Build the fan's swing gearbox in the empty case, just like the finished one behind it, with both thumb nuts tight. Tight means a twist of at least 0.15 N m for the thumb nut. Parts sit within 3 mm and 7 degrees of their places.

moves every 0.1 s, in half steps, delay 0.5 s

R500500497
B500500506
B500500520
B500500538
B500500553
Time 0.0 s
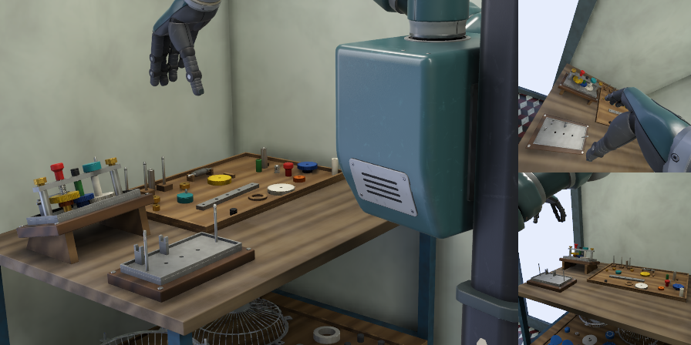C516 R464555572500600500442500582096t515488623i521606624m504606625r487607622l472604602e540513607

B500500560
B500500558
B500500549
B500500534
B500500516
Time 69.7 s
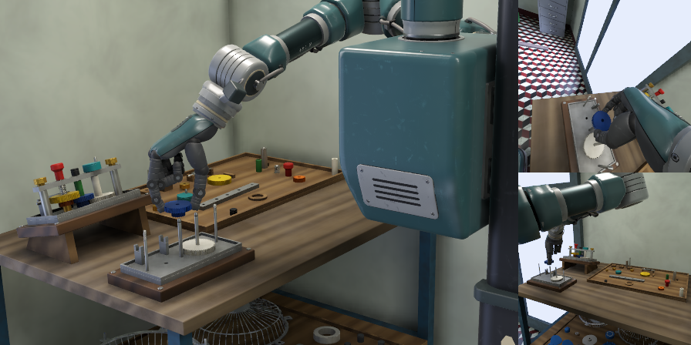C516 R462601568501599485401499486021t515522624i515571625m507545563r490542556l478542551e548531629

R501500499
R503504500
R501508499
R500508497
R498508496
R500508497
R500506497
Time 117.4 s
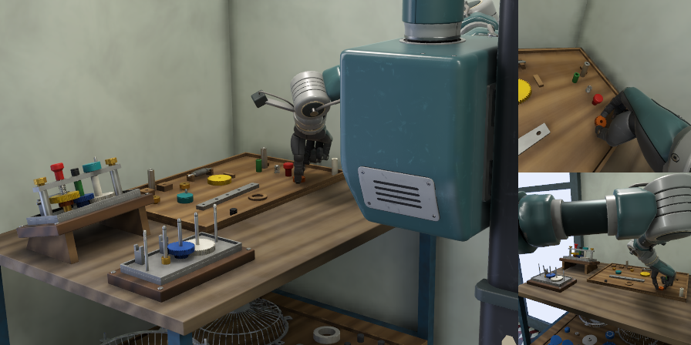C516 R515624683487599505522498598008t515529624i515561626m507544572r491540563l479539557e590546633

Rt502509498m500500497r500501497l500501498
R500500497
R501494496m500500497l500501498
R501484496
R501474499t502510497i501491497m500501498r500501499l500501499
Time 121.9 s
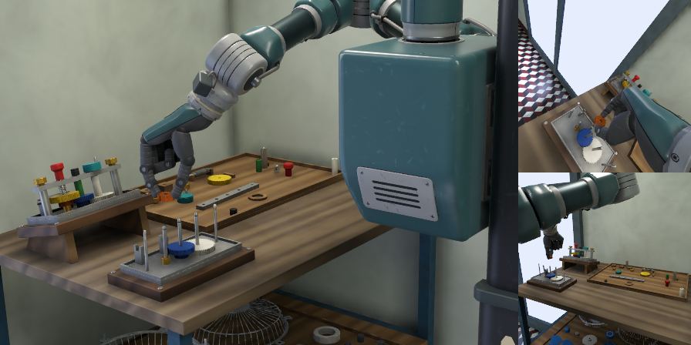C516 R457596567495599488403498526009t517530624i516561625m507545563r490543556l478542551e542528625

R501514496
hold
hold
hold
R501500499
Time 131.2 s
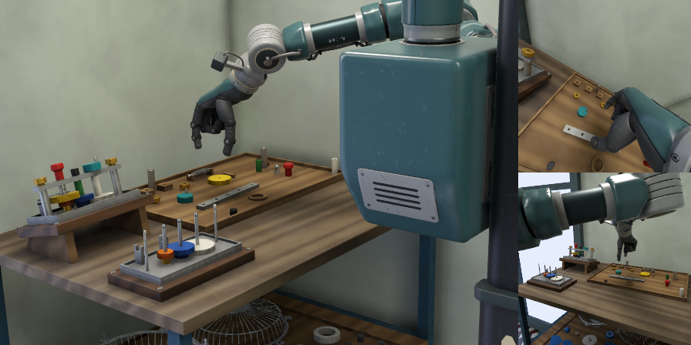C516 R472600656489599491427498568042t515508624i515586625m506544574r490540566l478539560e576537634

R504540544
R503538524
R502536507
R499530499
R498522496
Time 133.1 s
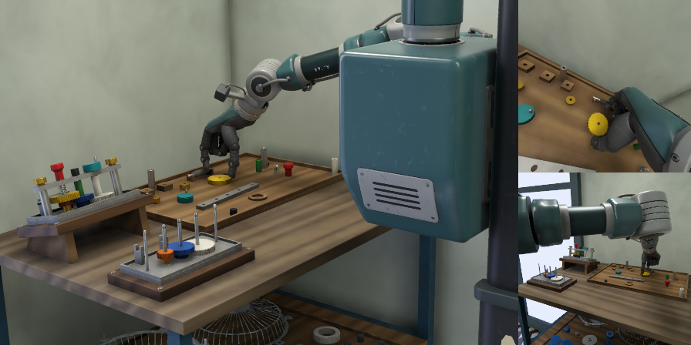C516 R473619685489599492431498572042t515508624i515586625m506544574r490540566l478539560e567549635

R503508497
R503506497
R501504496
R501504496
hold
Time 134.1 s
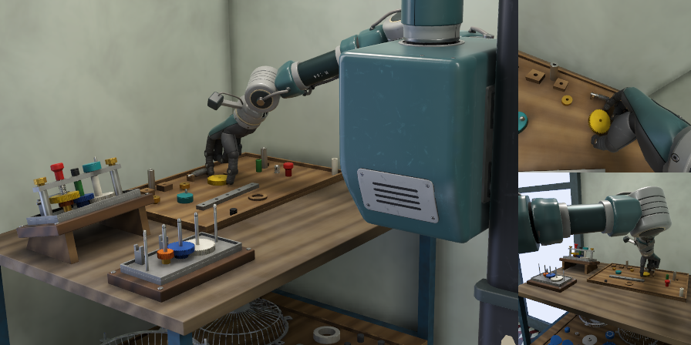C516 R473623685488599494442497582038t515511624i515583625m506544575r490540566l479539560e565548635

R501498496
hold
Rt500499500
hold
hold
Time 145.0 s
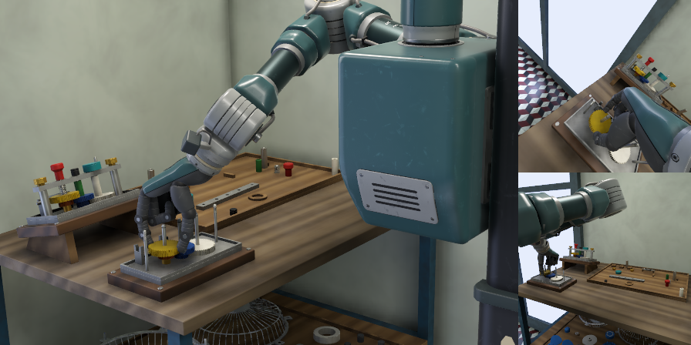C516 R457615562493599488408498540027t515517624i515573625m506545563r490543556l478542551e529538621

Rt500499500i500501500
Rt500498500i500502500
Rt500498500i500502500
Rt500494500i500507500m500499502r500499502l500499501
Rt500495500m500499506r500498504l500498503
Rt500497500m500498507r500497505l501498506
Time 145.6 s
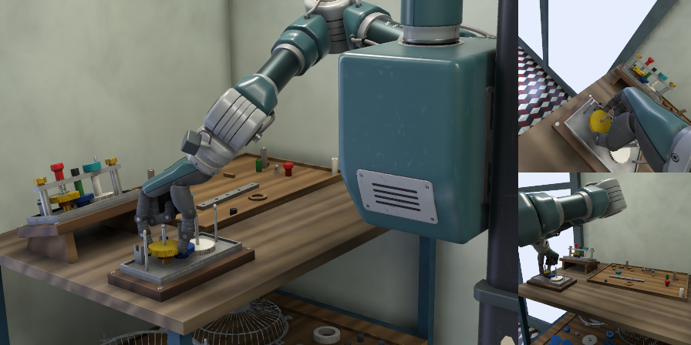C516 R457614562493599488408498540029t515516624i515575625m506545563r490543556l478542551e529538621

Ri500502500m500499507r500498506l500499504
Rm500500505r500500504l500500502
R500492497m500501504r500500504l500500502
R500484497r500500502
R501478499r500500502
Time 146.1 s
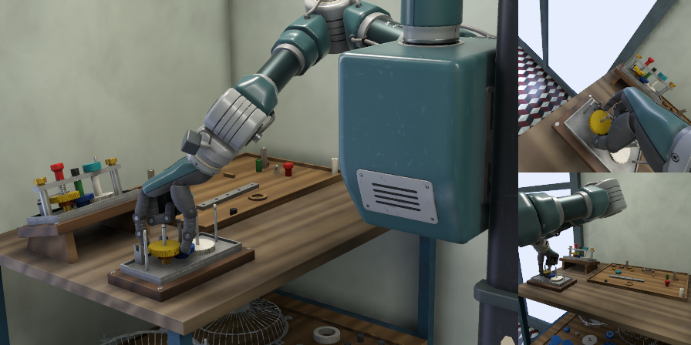C516 R457614562493599488408498540037t515510624i515582625m506544567r490542558l478540553e529538621

R501472499r500500502l500500501
R500462497l500500501
R501456496e510466495
R502460494l501499501
R502468494
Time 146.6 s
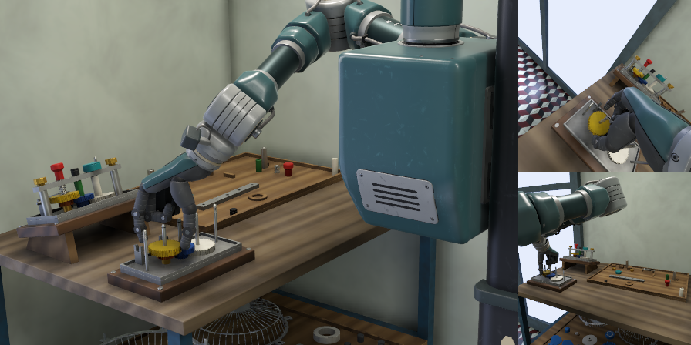C516 R457612562493599488408498540038t515510624i515583625m506544574r490540565l478540558e529537621

hold
R500494497
hold
hold
R502486504t500504500i500496500
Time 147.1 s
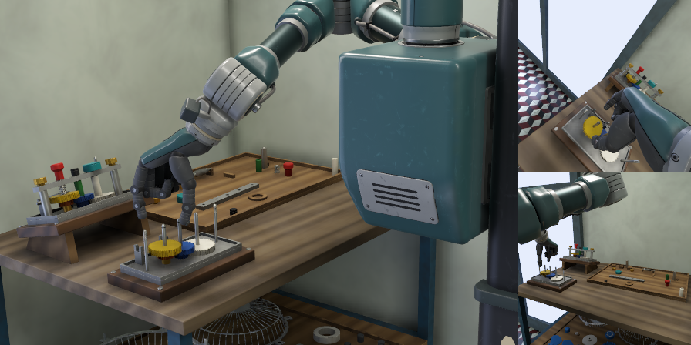C516 R457602562493599488408498540038t515510624i515583625m506544574r490540566l479539559e531529621

R505472518t500509500i500491500
R515474543503500500500t500512500i500488500
R527486566t500511500i500489500
R530494580504504498500t500508500i500495500
R533496583505506497500t500502500i500497500
R533496577505506497500t500499500e571498520
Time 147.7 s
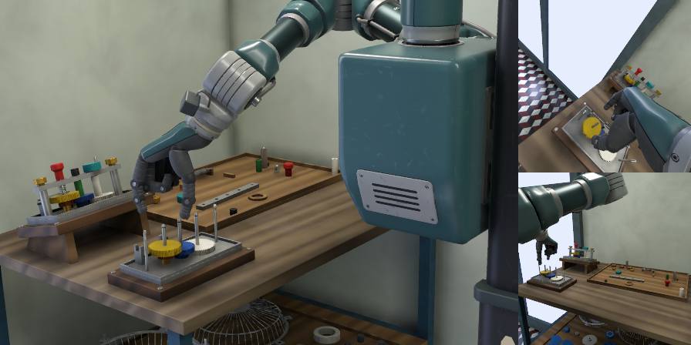C516 R457600562493599488408498540037t515511624i515582625m506544574r490540566l479539559e533528621

R534496576505508497500t501502499i501494499r500500499
R531496576508508497500t500501500i500499500
R525496581508506497500t500503500i500497500
R512502583507506495500t500506499i500494499m500500498r500500498l500501498
R499508585505508497500t500500501i500501500m500500501r500500501l500500501
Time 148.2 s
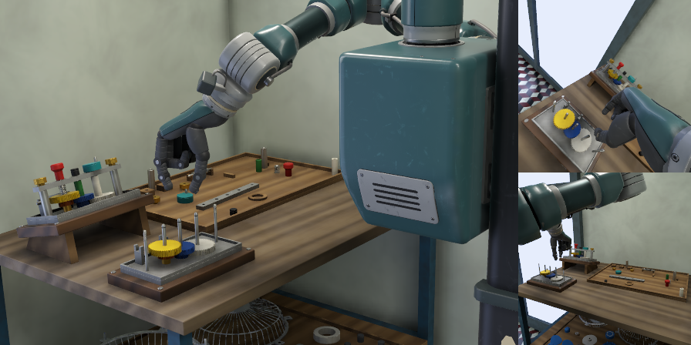C516 R464596581494599491409498542018t515524624i515570625m506544574r490540566l479539559e550527628

R492512584507508498500m500500501r500500501l500500501e517508505
R489514584507508498500t500497501
R492512581508506497500
R495512581507506495500
R495510581507508498500
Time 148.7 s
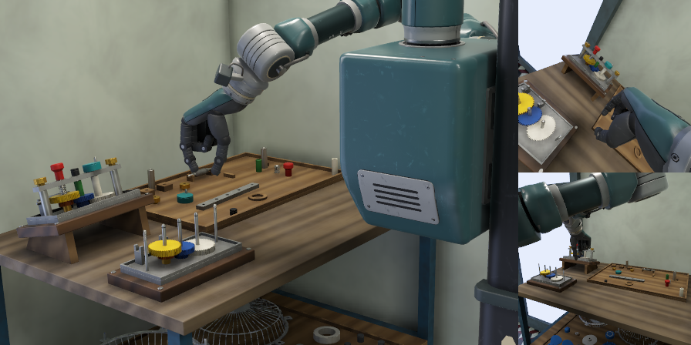C516 R471596603496600497412498548013t515526624i515566625m506544574r490540565l479539559e566528631

R495510581507508498500
R495510581507508498500
R491508580507508498500
R488506580507506498500e482504500
R486506582507506498500
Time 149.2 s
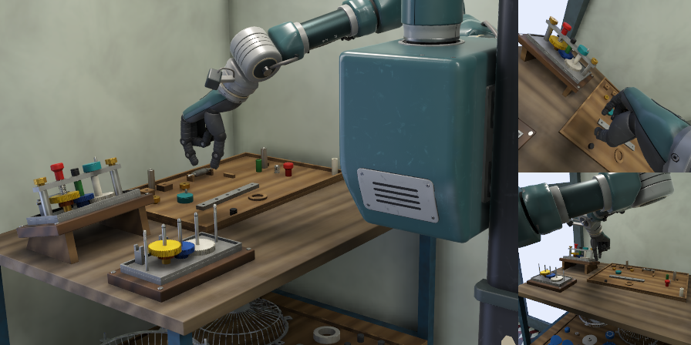C516 R469599627499600503415498553016t515525625i515568625m506544574r490540566l479539560e569531632

R487506584507506498500
R488512586508508497500
R488512586508508497500
R489512584507506498500
R491516583506504500500
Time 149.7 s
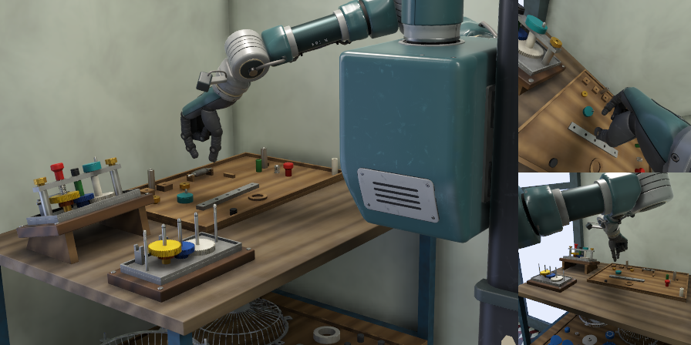C516 R467602650502600508419497559016t515525625i515568625m506544574r490540566l479539560e567533633

R493522580
R494530567503502500500
R495538554
R495538536
R496534523
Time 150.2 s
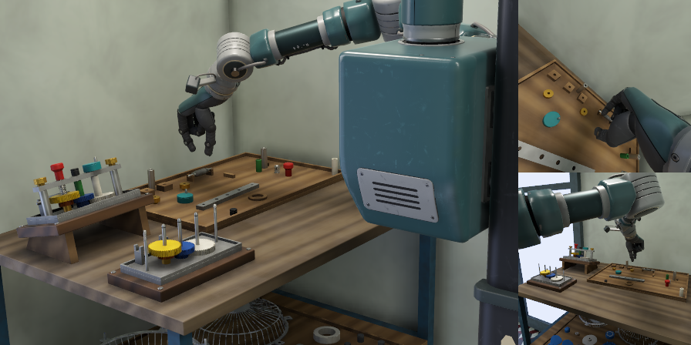C516 R464605674506599513423496564016t515525625i515568625m506544574r490540566l479539560e559537633

R498526514
R499518507
R500508503
hold
hold
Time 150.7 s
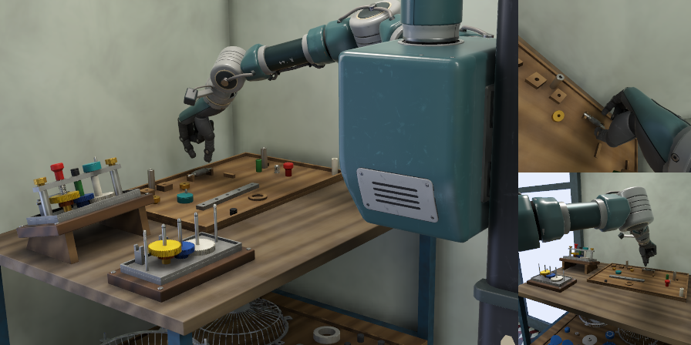C516 R462614692507599514424496565016t515525625i515568625m506544574r490540566l479539560e549547632

hold
hold
hold
R502496494
hold
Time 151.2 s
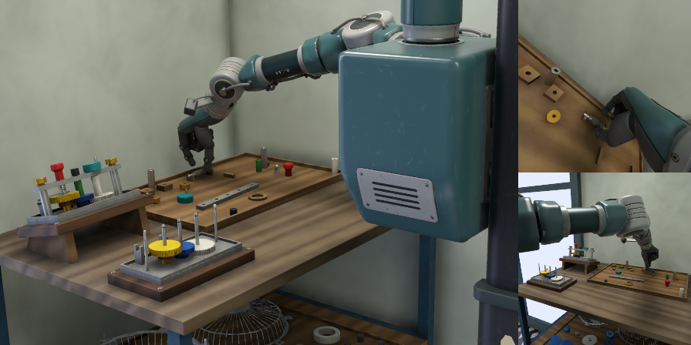C516 R462619695506599515424495565016t515525625i515568625m506544574r490540566l479539560e547550631

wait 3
R500502497
R498506496
R500508494
R500508494
R501508493
R500508494
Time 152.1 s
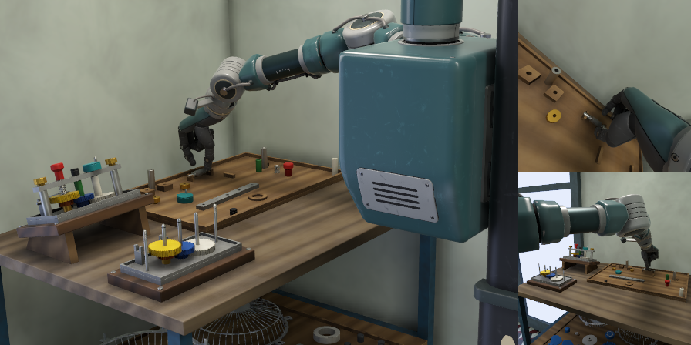C516 R462619695506599515424495565016t515525625i515568625m506544574r490540566l479539560e547550631

R501508496
R501504496
R501500496
hold
hold
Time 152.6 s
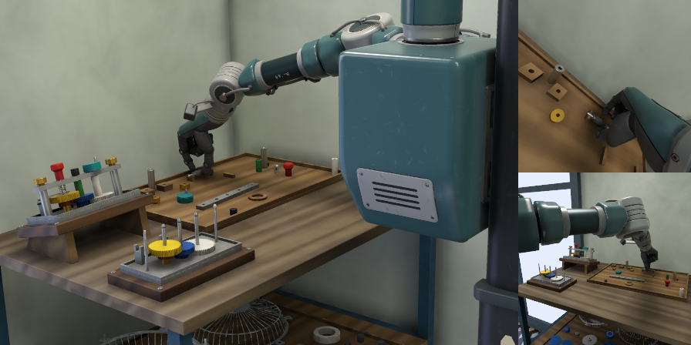C516 R462622694506599515424495565016t515525625i515568625m506544574r490540566l479539560e546551631

R501502496t500505500i500497500
R503504497t500507500i500496500
Ri500496500
Rt500505500i500495500
Rt500505500i500495500
Rt500505500i500495500
Rt500505500i501495500
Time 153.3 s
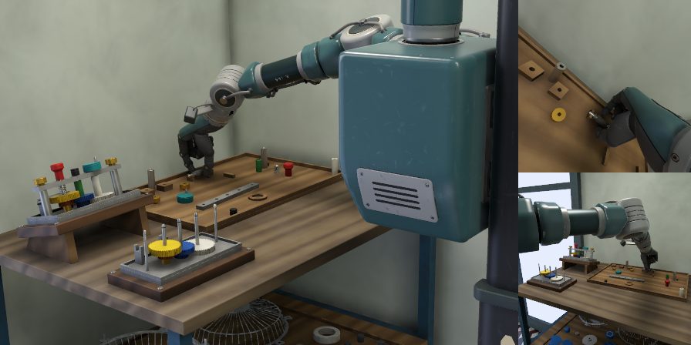C516 R462623694506599515424495565015t515526625i515568625m506544574r490540566l479539560e546552631

Ri501495500
Rt500503499i500498499
Rt501508497i501493497m500500498r500500498l500500499
Rt501512496i502489496m500500497r500500497l501500497
Rt501514495i502488496
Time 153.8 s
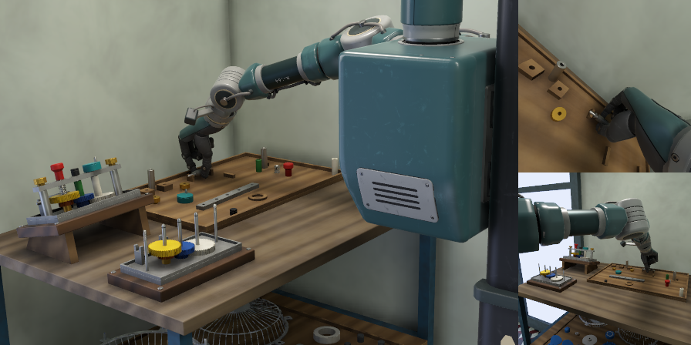C516 R462623694506599515424495565002t515535625i516560625m506544574r490540566l479539560e546552631

Rm500500497r500500497
Rm500500497r500500497l501500497
R501496496i502488496m500500497
R501488496m500500497r500500497
R501480499m500500497r500500497l500500498
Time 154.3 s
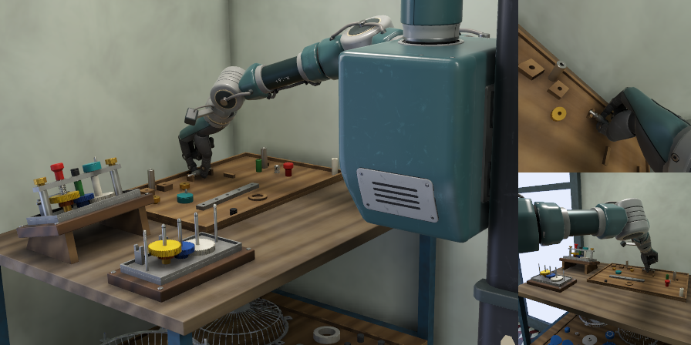C516 R462624694506599515424495565000t515536624i516559625m506544573r490540565l479539559e546552631

R501470499
R503460497m500500497r500501497l500500498
R504448493
R503444484
R503448463t502512496m500501498r499501499l500501499e520462502
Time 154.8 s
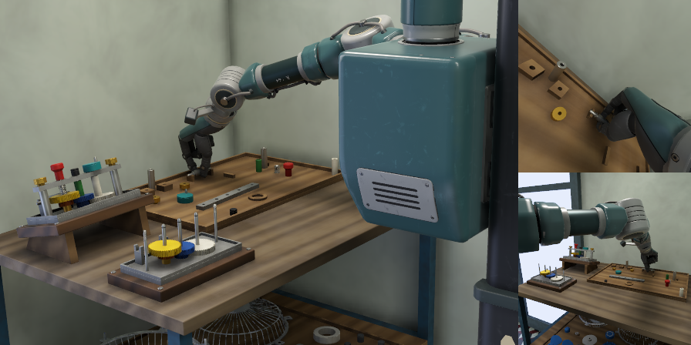C516 R462623694506599515424495565000t515537624i516559625m507544569r491540561l480539555e547552631

R505458443
R508472427497500495500
R508484419492500491500m500500499r500501499l500501499
R508488416488500487500
R509490417486500485500
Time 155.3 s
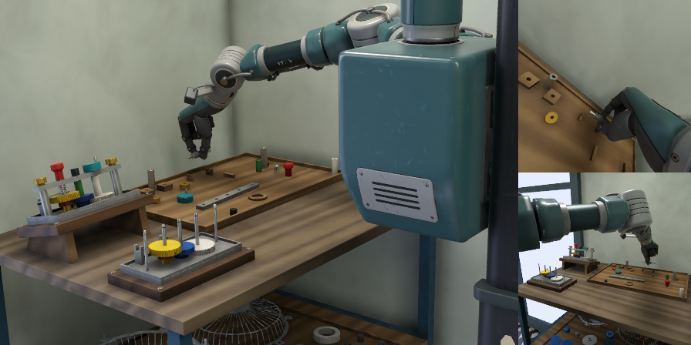C516 R462612694506599515424495565000t515537624i516559625m507544565r491541557l479539552e549546632

R509490417486500485500
R508490416486500485500
R508488416488500484500
R509488414488500484500e488476492
R512488414488500487500
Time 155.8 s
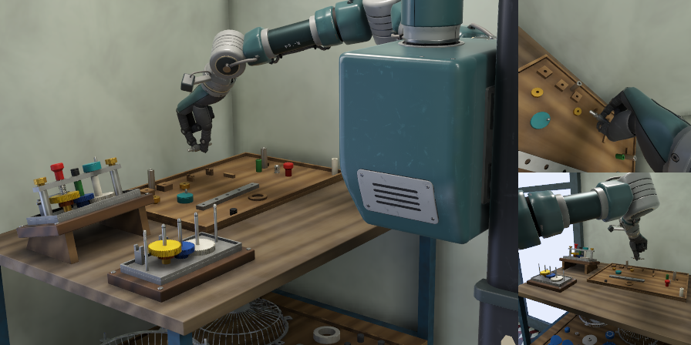C516 R464605675512599510424502565000t515537624i516559625m507545563r490542556l479541551e555537632

R513492416488500487500
R513492413486500485500
R512490411488500484500
R509488412488500484500
R506488412486500485500
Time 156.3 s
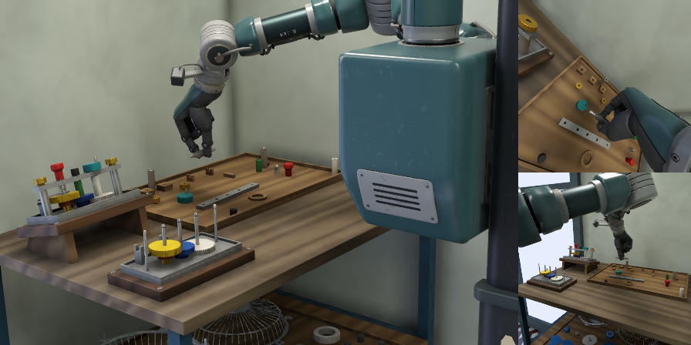C516 R467602652525597499426520564000t515537624i516559625m507545563r490542556l478541551e554531630

R506492412486500485500e472488486
R505496416488500487500
R494498420489500485500
R483498423488500484500
R471502421486500485500
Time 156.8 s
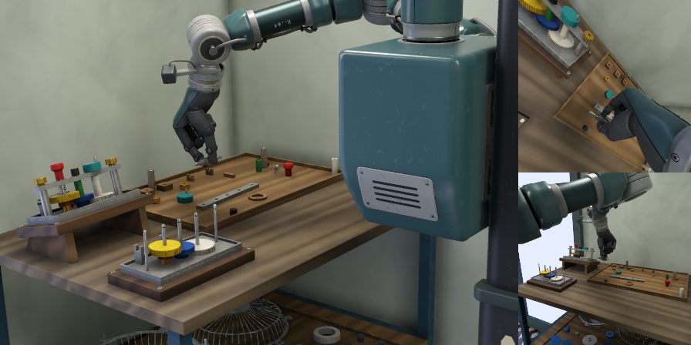C516 R471600629538592488429537561000t515537624i516559625m507545563r490542556l478541551e551526628

R464504420488500487500e434508469
R461506423488500487500
R460508424486500485500t503511496r500501500l500501500
R459508426488500487500
R459508423489500488500
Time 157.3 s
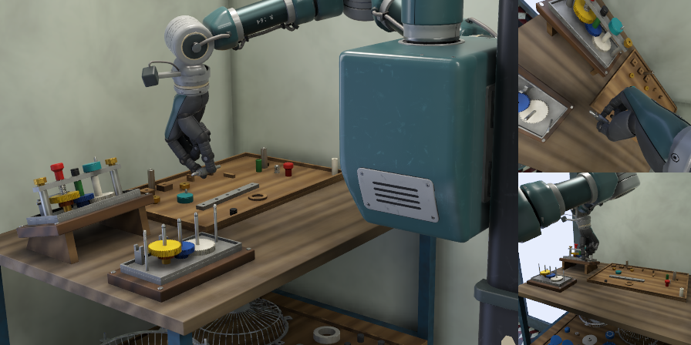C516 R470599607550584478436553556000t515537624i516559625m507545563r490542556l478541551e541524624

R463506421492500491500
R467510425495500493500e448512454
R474516439
R478526456
R486532474
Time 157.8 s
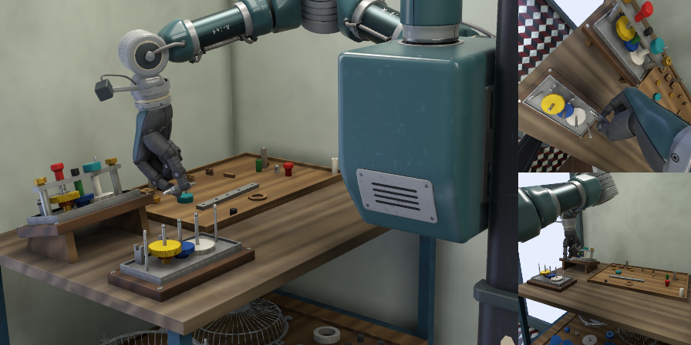C516 R460600586560573469443567548000t516538624i516559625m507545563r490543556l478542551e522529614

R494534486
R498528493
R500520494
R501510496
hold
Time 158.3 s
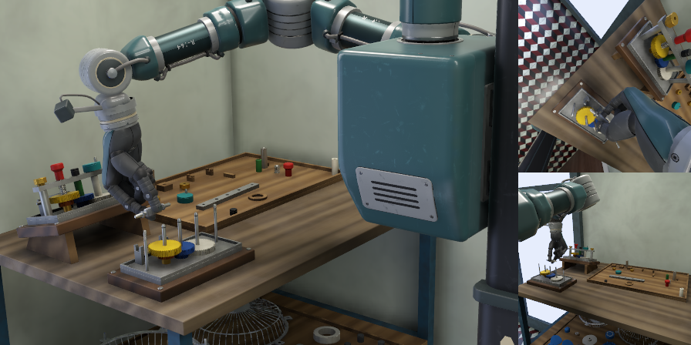C516 R451604569564569466447572545000t517538624i516559625m507545563r490543556l478542551e510533603

hold
hold
hold
Rt501511497i502487495
R501500499
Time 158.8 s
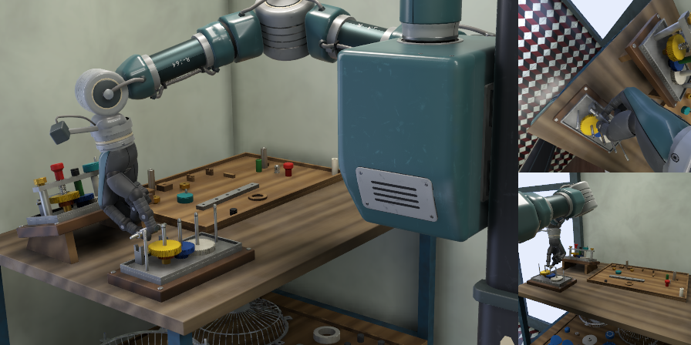C516 R450611567564569466447572545000t517538624i516559625m507545563r490543556l478542551e507537602

hold
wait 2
R501500499
R499502499
R499504499499498501500
R501508499499496501500
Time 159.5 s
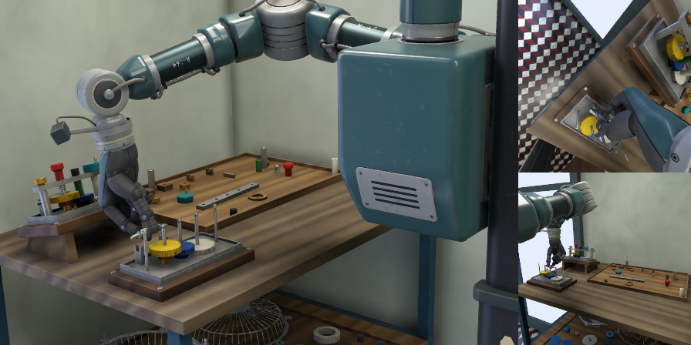C516 R450611567564569466447572545000t516537624i517558625m507545563r490543556l478542551e508537602

R503508500499494501500
R504508498
R503506497500498500500
hold
hold
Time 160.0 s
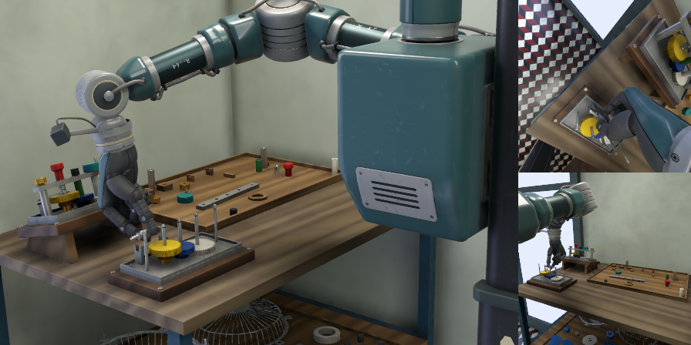C516 R450612567564569466446572545000t516537624i517558625m507545563r490543556l478542551e507537602

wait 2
R502500494503500500500
R502500494504500498500
R501500496
R500502497
R499502499
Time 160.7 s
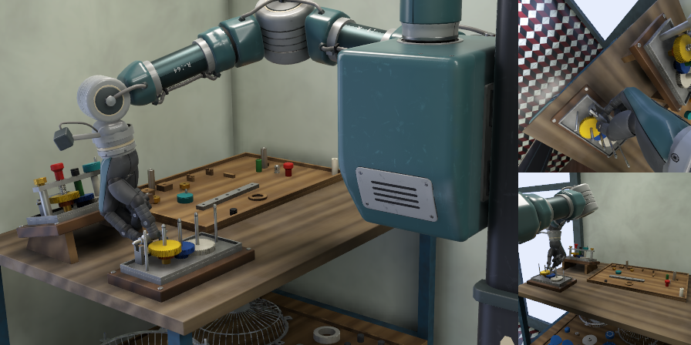C516 R450613567565569467445572543000t516537624i517558625m507545563r490543556l478542551e508538603

R499502499
R501502499
R501502499
R501502499
R500502497
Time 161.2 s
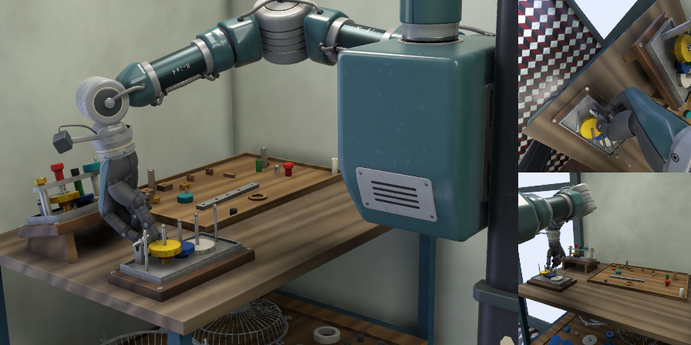C516 R451614567565569469446571544000t516537624i517558625m507545563r490543556l478542551e507538602

hold
hold
Rt501509497i501491497
Rt500503499i500497499
Rt500499500i500501500
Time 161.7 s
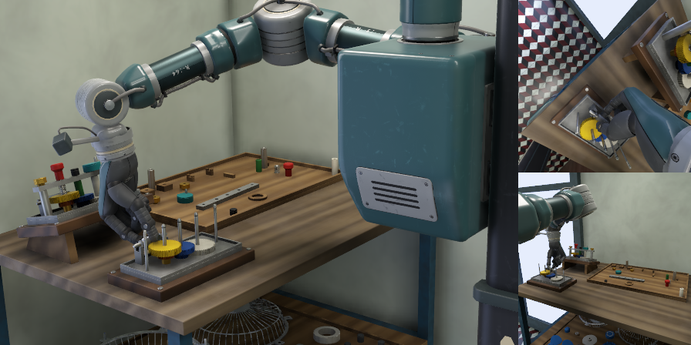C516 R450615567565569469446571544000t516537625i517558625m507545563r490543556l478542551e507539602

Rt500499500i500501500
Rt500498500i500502500
Rt500498500i500502500
Rt500493500i499506500m500500502r500499501l500499501
Rt500492500i499509500m500500504r500498504
R501500499i499507500m500499504r500499504l501498505
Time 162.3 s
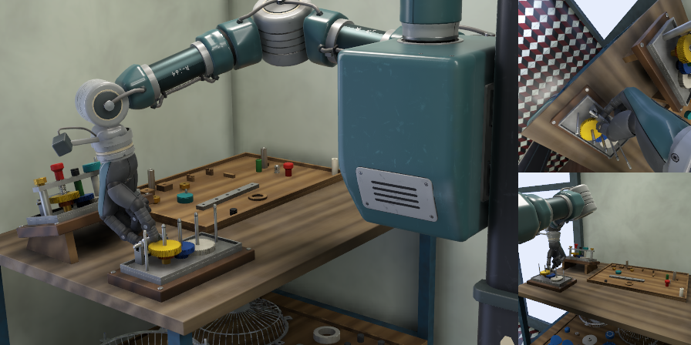C516 R450615567565569469446571544001t516535625i516559625m507545563r490543556l478542551e507539602

Ri499503500m500499507r500499507l500499503
Ri500499500m500499507l500499503
Rr500499505l500499504
R500498500i500499500
R496498502m499500502l501500504
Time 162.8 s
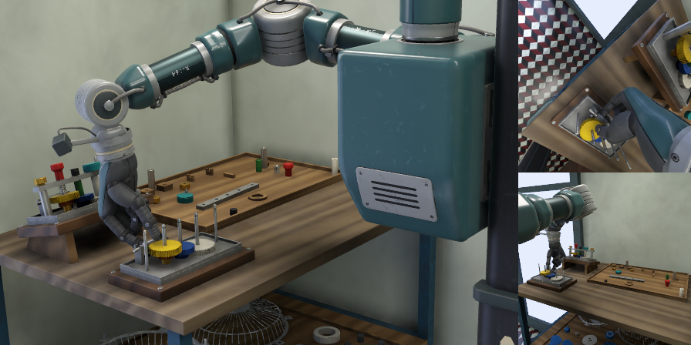C516 R450615567565569469446571544011t516529625i516565625m507545565r490542557l478541552e507539602

R490496505
R488490508
R488480511
R488470511500500500500
R488462511
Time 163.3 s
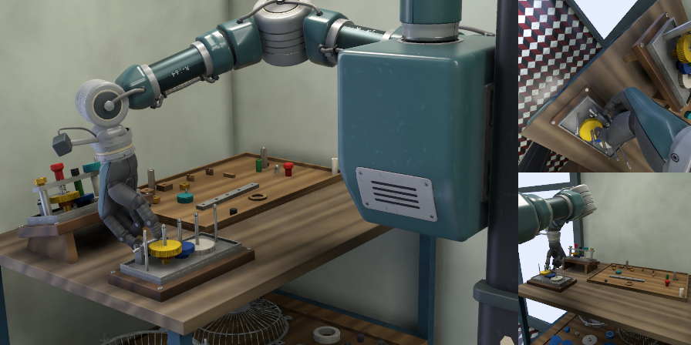C516 R450615567565569469446571544015t515526625i515568625m507543573r490540565l478539558e507539602

R488460511
R489462509
R493476505
hold
hold
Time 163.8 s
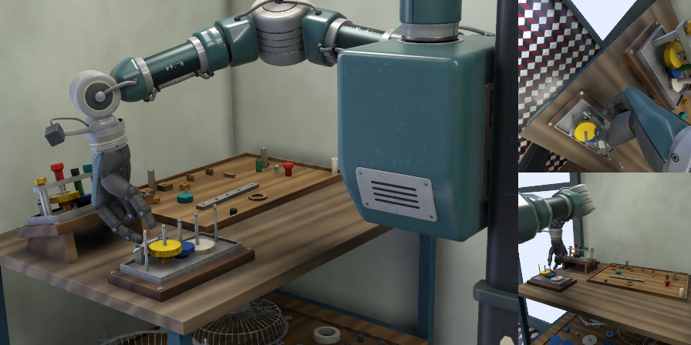C516 R447611570565569468446572544015t515526625i515568625m506543574r490540566l479539560e506538601

hold
hold
R506494511t500501500i500499500
R513488525
R521480540504506504500
R527476551509512508500e539470534
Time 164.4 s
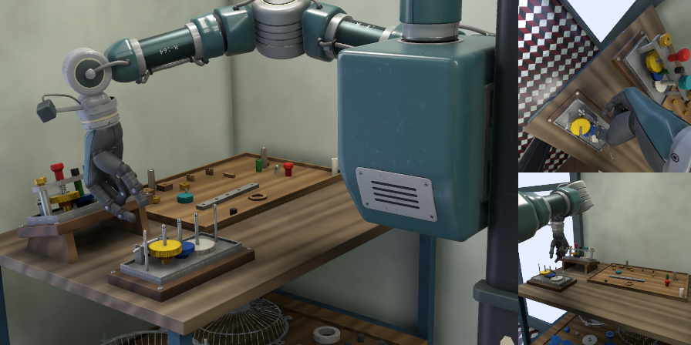C516 R445603572565569468446572544015t515526625i515568625m506543574r490540566l479539560e506536599

R531472565512518511500
R534472570512520511500
R536476574513520512500
R537484573513520512500
R538490574513520512500e560478535
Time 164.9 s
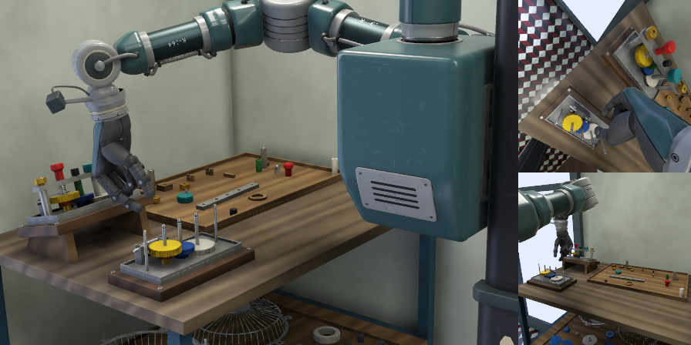C516 R448601579563571468446570547013t516527625i515567625m506543574r490540566l479539560e509534603

R540496576513520512500
R540500576513520512500
R541504577513520512500
R541506577513520512500
R540504576513520512500e555494522
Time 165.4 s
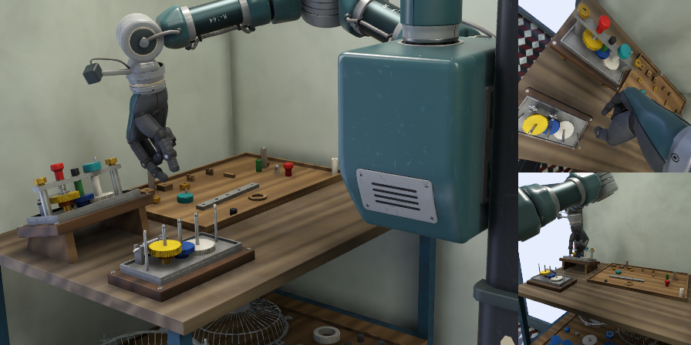C516 R457595599548581466449557564013t516527625i515567625m506543574r490540566l479539560e525525615

R541502577515520510500
R543500578515520510500
R546500578513520512500
R546500578513520512500
R543500575513520512500e559526521
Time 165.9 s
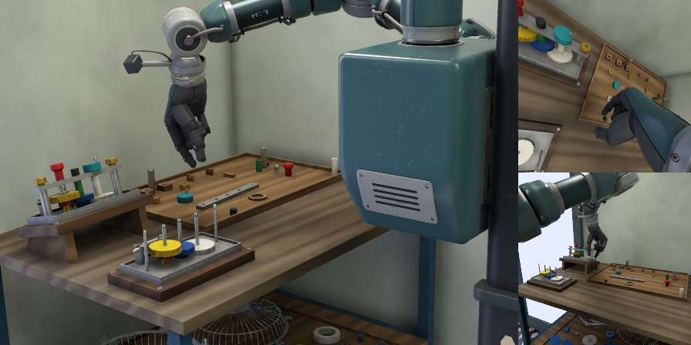C516 R467596621532590469457543580013t516527625i515567625m506543574r490540566l479539560e542523623

R543502573513520512500
R543506573513522512500
R538506571515520513500e543526512
R536510574516520512500e540536512
R536514577513520512500
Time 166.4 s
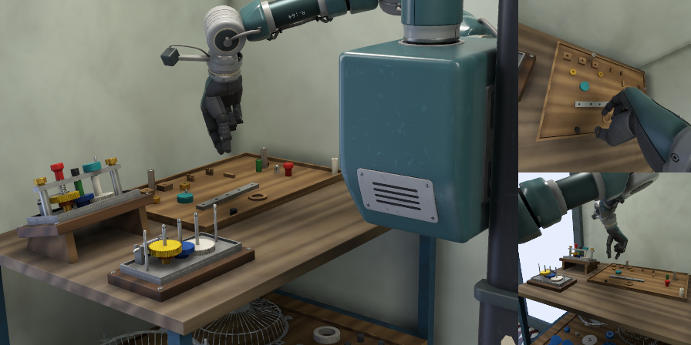C516 R478597643516596476470528591013t516527625i515567625m506543574r490540566l479539560e558523628

R534518576513520512500
R533520575513522512500
R531518570513522512500
R531516570513520512500
R534520570513516509500
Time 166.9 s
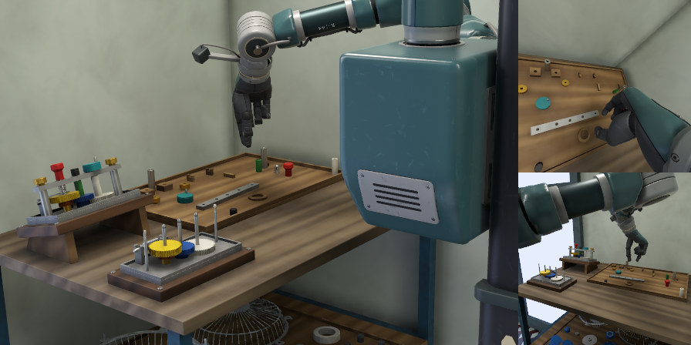C516 R489600664501599487486513598013t516527625i515567625m506543574r490540566l479539560e572530632

R535524572512512508500e514534505
R530534559506508505500
R521542543
R511540526
R508534515
